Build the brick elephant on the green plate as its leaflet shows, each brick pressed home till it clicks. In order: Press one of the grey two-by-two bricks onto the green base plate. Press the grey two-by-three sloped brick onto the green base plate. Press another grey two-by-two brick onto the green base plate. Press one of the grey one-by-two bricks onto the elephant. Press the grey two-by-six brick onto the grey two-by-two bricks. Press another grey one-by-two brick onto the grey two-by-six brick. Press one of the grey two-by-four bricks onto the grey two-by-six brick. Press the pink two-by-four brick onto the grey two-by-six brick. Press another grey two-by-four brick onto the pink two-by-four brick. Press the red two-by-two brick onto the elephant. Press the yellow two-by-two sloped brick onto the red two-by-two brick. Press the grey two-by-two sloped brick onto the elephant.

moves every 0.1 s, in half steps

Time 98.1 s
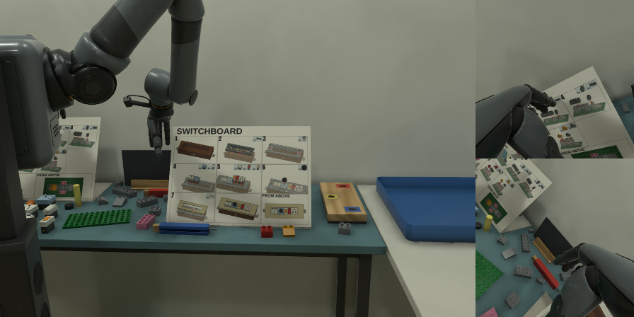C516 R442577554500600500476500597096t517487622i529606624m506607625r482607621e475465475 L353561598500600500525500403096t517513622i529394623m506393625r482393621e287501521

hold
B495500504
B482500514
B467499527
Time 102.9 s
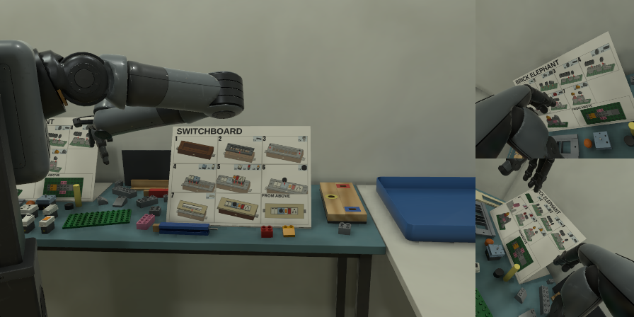C516 R400580561493597524452475584096t517487622i529606623m506607625r487540567e495531487 L340561567500600500539500408096t517513622i529394623m506393625r482393621e286501481

R556522505483514493500e495586451
R560526498483512493500e493576447
R559528492483510493500e490562451
R556528487482508496500e490552454
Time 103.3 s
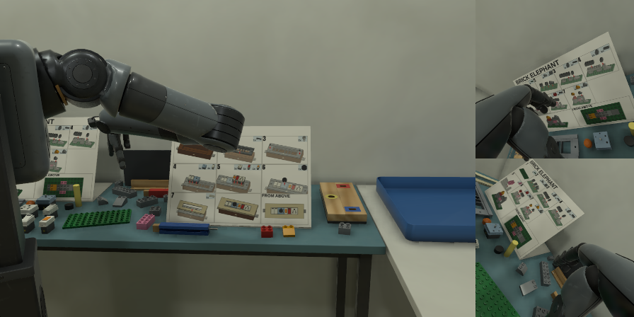C516 R412585561498599513458488590096t517487622i529606623m506607625r487540567e493548476 L340561567500600500539500408096t517513622i529394623m506393625r482393621e286501481

R551526485483506498500e489542456
R544522484487504496500e491532464
R533516485489504497500e493524472
R521512489493502499500e493516481
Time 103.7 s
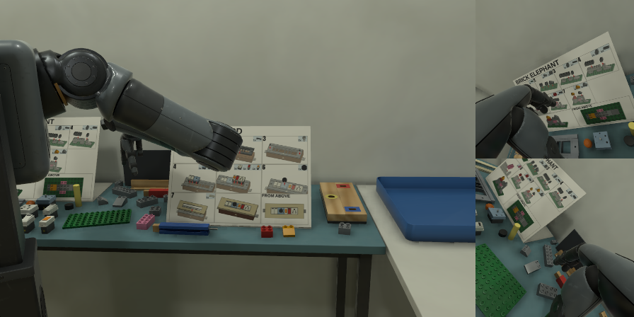C516 R421591557500600502461498592096t517487622i529606623m506607625r487540567e491556467 L340561567500600500539500408096t517513622i529394623m506393625r482393621e286501481

R511506495496502500500e497508490
Re499502498
hold
R500498500
hold
R500502500t500503501i500497501m500497500
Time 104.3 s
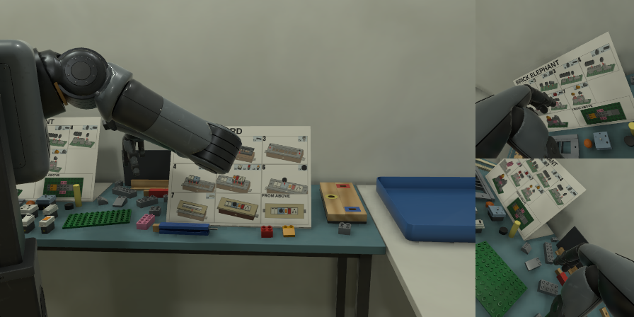C516 R423591556500600500462500593096t517487622i529606623m506607625r487540567e491556466 L340561567500600500539500408096t517513622i529394623m506393625r482393621e286501481

R506516504500506500500t500508502i499492501m500491500
R514536511500514500500t500512502i499489501m500488500
R523560518501530497500t500510501i499488500m500488500
R529574521501542497500t500511500i499489500m500488500
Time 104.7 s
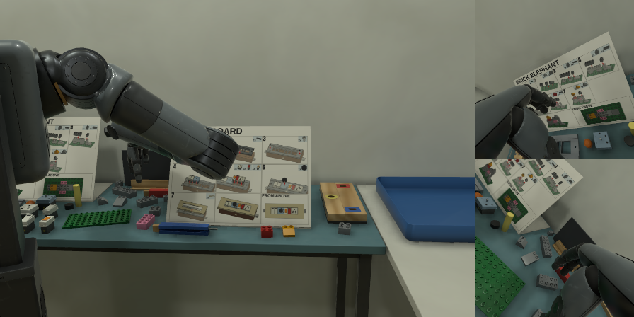C516 R426599559500600500474500596079t517498624i528594625m506595625r487540567e489560465 L340561566500600500539500408096t517513622i529394623m506393625r482393621e286501481

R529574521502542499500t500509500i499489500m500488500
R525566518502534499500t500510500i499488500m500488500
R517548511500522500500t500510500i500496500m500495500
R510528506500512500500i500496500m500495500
